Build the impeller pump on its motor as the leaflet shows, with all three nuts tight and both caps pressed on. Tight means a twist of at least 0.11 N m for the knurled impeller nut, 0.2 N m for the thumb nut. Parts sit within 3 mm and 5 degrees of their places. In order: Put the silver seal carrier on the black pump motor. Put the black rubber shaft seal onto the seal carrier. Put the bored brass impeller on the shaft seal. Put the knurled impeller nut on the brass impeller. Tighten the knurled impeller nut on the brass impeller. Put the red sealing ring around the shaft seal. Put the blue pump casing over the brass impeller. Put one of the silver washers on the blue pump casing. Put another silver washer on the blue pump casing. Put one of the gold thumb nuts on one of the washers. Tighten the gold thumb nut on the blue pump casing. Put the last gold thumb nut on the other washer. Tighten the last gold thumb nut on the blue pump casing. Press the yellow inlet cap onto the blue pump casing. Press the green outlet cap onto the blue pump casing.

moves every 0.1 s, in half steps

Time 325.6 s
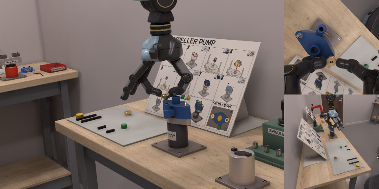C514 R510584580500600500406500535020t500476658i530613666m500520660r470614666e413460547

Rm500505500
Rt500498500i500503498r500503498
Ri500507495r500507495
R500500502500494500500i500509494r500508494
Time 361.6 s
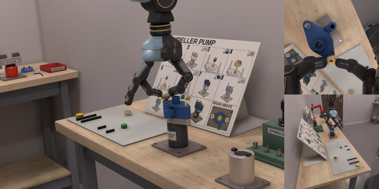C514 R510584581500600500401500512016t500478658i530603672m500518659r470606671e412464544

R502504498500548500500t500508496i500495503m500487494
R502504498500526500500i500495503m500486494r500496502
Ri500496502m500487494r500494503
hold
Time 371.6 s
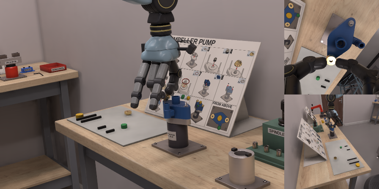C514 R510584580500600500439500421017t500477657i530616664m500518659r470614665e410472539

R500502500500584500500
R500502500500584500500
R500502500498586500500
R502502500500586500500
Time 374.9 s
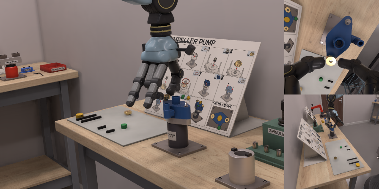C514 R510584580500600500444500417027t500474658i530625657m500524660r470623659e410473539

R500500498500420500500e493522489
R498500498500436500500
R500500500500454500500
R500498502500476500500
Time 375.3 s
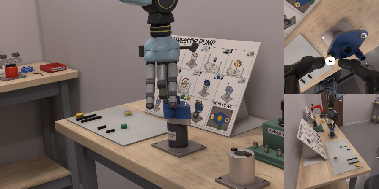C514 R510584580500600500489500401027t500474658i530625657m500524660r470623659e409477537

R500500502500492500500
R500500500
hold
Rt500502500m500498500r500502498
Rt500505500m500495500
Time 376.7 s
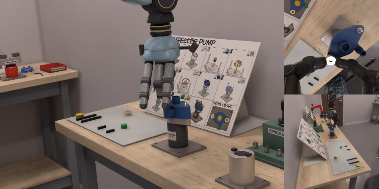C514 R510584580500600500463500407018t500477658i530620661m500518660r470619661e410474538

R500502500500584500500m500496498
R500502500500584500500r500498501
R500502500500584500500r500499501
R502502500500586500500
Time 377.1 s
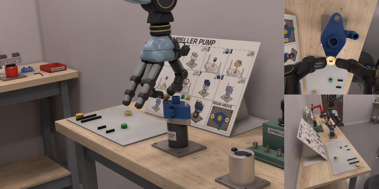C514 R510584580500600500416500446017t500477658i530618663m500518659r470616664e410470541

R502502500500586500500r500498501e509482511
R502502500500588500500r500501499
R500502500500588500500r500501499
R500502502500574500500r500499501
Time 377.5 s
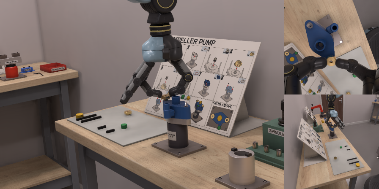C514 R510584580501600500400501507017t500478658i530618663m500518659r470615665e412465543

R502502502500556502500
R502502502500534500500
hold
Rr500501499
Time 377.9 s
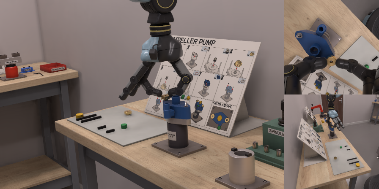C514 R510584580500600500406501535017t500478658i530618663m500519659r470613666e413463545

Rt500501499
hold
Rt500501500m500498500r500499500
Rt500500501m500500501r500499501
Rt500499500m500501500
Rm500501500
Rt500498500m500502500
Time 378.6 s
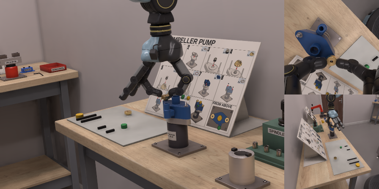C514 R510584580500600500406500534019t500478658i530618663m500520659r470614666e413463545

Rt500497500m500502500
Rt500497500m500503500
hold
Ri500503498r500505496
Rt500499500i500504496m500501501r500508494
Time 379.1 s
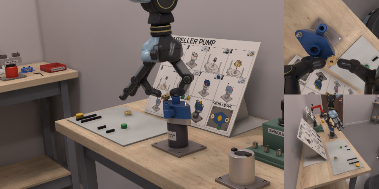C514 R510585580500600500406500534025t500475657i530620662m500523659r470616665e413463545

R500500500500486500500i500505496m500501501r500509493
R500500500500462500500r500506495
R500500498500438500500r500503497
R498500500500422500500i500505496r500502498e492528483
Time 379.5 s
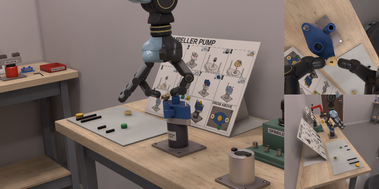C514 R510584580500600500400500502026t500474657i530622660m500523660r470622660e412465544

R500500500500414500500r500503497
R498500500500412500500i500502498
R500500500500414500500
R500500502500414500500r500504496
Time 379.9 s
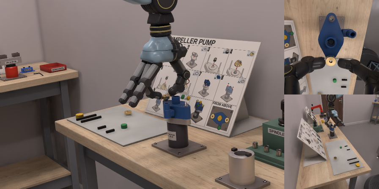C514 R510584580500600500419500442026t500474657i530624657m500523660r470622660e411470540

R500500500500416500500
R500500500500416500500r500504496
R500500500500418500500r500503497e495524488
R500500500500422500500
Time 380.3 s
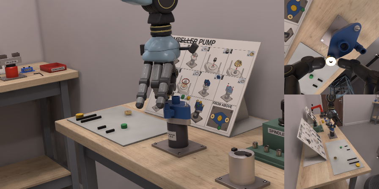C514 R510585580500600500467500406026t500474657i530624657m500523660r470621660e410475538

R498500500500438500500
R498500500500458500500r500503497
R500500502500480500500
hold
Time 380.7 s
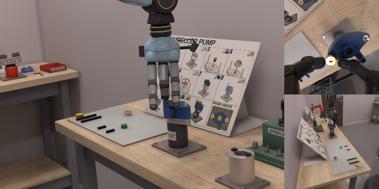C514 R510585580500600500493500400026t500474657i530624657m500523660r470620661e409477537

R500498500r500503497
hold
Rr500503497
Rt500501500r500506495
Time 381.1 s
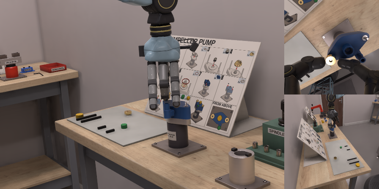C514 R510584580500600500493500400026t500474657i530624657m500523660r470618663e409477537

Rt500504500m500496500
Rt500505500m500495500
hold
Rt500499500m500495500
Rt500501499i500499501m500497498
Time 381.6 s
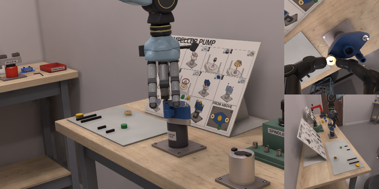C514 R510584580500600500493500400019t500477658i530624657m500519660r470624657e409477537

Ri500495504m500496498r500497502
R500502502500518500500t500504499i500494505m500496498r500496504
R500502502500542500500i500494505r500496504
R500500500500562500500i500494505r500494505
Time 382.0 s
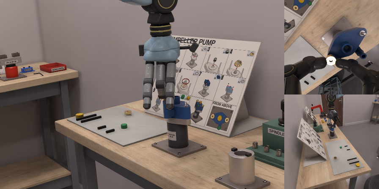C514 R510584580500600500473500404018t500477658i530618662m500519659r470621661e409476538

R500502500500576500500r500497502e503488506
R500502500500582500500
R500502498500584500500
R500502498500584500500
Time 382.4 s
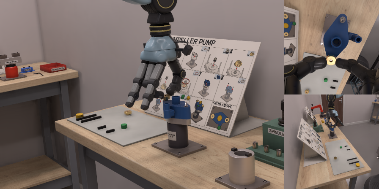C514 R510584580500600500424500436018t500477658i530615665m500518659r470613667e410472539

R500502498500586500500
R502502500500588500500
R502502500500588502500e507482513
R502502498500586502500
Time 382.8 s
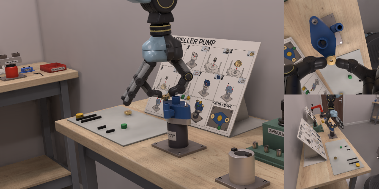C514 R510584581500600500400500494018t500478658i530615665m500519660r470613667e411467542

R500502498500580500500
R500502498500562500500
R500502500500540500500
R502502500500520500500
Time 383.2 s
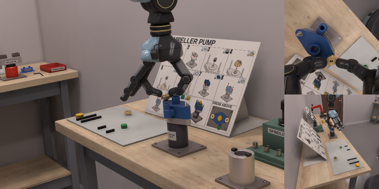C514 R510584581500600500406500534018t500478658i530615665m500519660r470613667e413463545

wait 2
R500502498t500502499m500496499r500505496
Rt500501500m500498500r500502499
Rt500499500m500501500r500501500
hold
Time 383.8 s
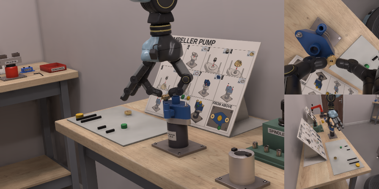C514 R510584581500600500406500535018t500478658i530615665m500519660r470614666e413463545

Rt500498500m500501500
R500502500m500502500
Rt500497500m500503500
Rt500497500m500504500
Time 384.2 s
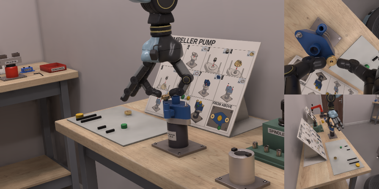C514 R510585580500600500406500535023t500476658i530615665m500522659r470612667e413463545

Ri500502499r500503498
Ri500506495r500507494
R500500500500498500500i500507494
R500500500500480500500i500507494r500509493
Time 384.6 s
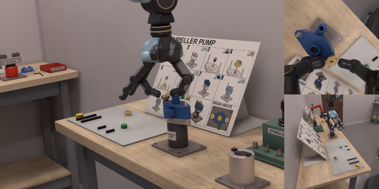C514 R510585580500600500406500533027t500474658i530620661m500524659r470618662e413463545

R498500500500456500500r500507494
R498500500500434500500i500503497e492524483
R500500500500420500500
R500500498500414500500r500501499
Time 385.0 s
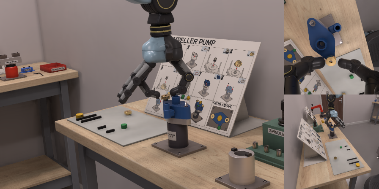C514 R510585580500600500401500483027t500474658i530624657m500524659r470624658e412467542

R500500500500416500500
R498500500500416500500
R500500500500416500500
R500500500500416500500
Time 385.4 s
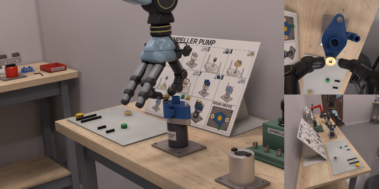C514 R510585580500600500430500428027t500474658i530624657m500524659r470624657e410472540

R500500500500418500500e495526488
R500500500500418500500
R500500500500424500500
R500500502500440500500
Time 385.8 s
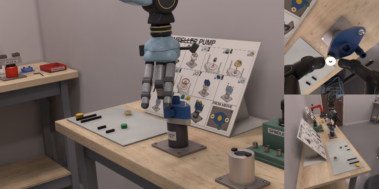C514 R510585580500600500480500402027t500474658i530624657m500524659r470624657e409476538

R500500500500460500500
R500500500500482500500
hold
R500500502500500500500
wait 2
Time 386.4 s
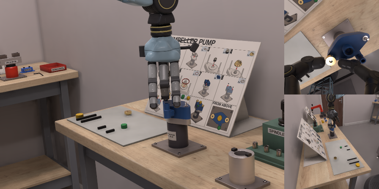C514 R510585580500600500493500400027t500474658i530624657m500524659r470624657e409477537

R498498500t500503500m500498500
Rt500505500m500496500
Rm500496501
Rt500504500m500496500
Rt500498500m500495500
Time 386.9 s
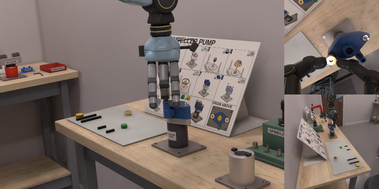C514 R510584580500600500493500400019t500477658i530624657m500520660r470624657e409477537

Rt500500499m500498499
Rt500501498i500497503m500497498r500496503
Ri500495504r500493505
R500500500500510500500t500504499i500494505m500497499r500494505
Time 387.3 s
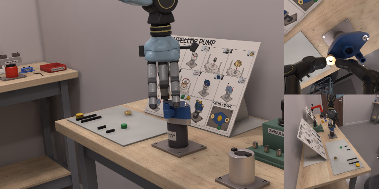C514 R510584580500600500493500400018t500477657i530622659m500518659r470620660e409477537

R500500500500532500500i500494505r500496503
R500500500500554500500i500495504r500497503
R500502500500572500500i500495504r500496503e502488504
R502502498500582500500
